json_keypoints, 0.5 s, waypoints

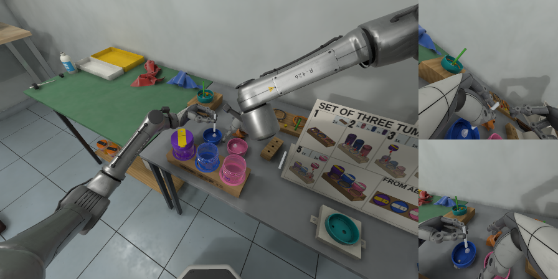R 607 -82 134, 25 43 -87, 87 -50 0, 101, tips 9 -8 134, 26 110 136, 7 109 135, -11 44 71. L 683 -18 114, -25 -95 -17, -97 26 0, 4, tips 16 -39 135, 25 -59 135, 7 -59 136, -11 -45 63. Base. Camera 135 0 606, 66 0 -75, 0 -100 0
{"right": {"points": [577.4, -133.4, 238.2, 554.9, -51.4, 134.1, 659.8, -111.8, 134.2], "thumb": [9.1, -7.6, 133.7], "index": [26.0, 110.0, 135.7], "middle": [6.9, 109.3, 135.2], "ring": [-10.7, 43.6, 71.2]}, "left": {"points": [713.3, 96.4, 135.2, 671.3, -14.8, 114.2, 694.8, -20.9, 114.1], "thumb": [16.5, -38.6, 135.0], "index": [25.4, -59.5, 135.3], "middle": [7.0, -58.6, 136.3], "ring": [-10.6, -45.4, 63.2]}, "base": [0.0, 0.0, 0.000]}

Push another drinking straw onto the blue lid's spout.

{"right": {"points": [577.3, -133.5, 238.2, 554.9, -51.5, 134.1, 659.7, -111.8, 134.2], "thumb": [8.8, -7.4, 133.7], "index": [26.0, 110.0, 135.9], "middle": [6.9, 110.1, 135.2], "ring": [-10.6, 43.6, 70.8]}, "left": {"points": [709.8, 95.7, 124.3, 671.7, -15.7, 99.2, 691.0, -20.8, 100.7], "thumb": [14.5, -46.6, 132.7], "index": [24.9, -55.6, 133.9], "middle": [6.1, -54.4, 134.0], "ring": [-10.6, -45.5, 63.2]}, "base": [0.0, -0.1, 0.000]}
